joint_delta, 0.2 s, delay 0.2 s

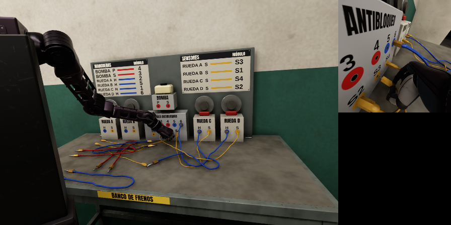R joints 42 14 109 68 -46 -30 42, 260 -627 25, 37 -23 -90, -64 -77 -7, 1, tips 16 27 90, 16 43 91, 5 37 53, -8 35 47, -18 35 43. Torso joints 884. Base. Camera -688 -199 423, 88 -41 -22, -44 -90 -7

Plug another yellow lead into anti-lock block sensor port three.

R503505502489488505508499t501512494i502489492m500500500r500500500l500500500 B500500500
